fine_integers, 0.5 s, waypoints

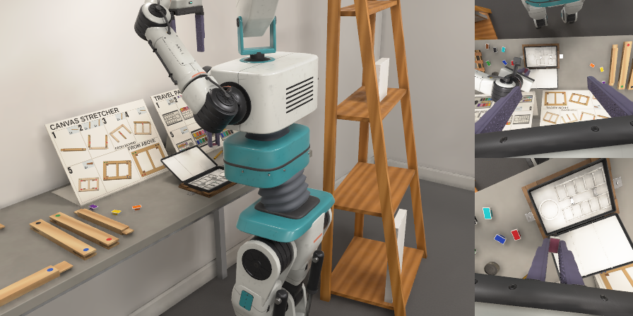R 399 -211 121, 0 0 -100, 58 81 0, 18. L 368 -57 490, 0 0 -100, 0 100 0, 128. Base. Camera -686 1243 745, 52 -78 -35, -84 -55 -4
39899,-21149,12115,9632,29872,-61,1817,36817,-5685,49039,-21,31415,-1,12800,0,0,0

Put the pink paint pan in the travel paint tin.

38158,-13539,8413,3724,31216,94,1370,36802,-5697,49048,-19,31411,-10,12800,-10,1,-1
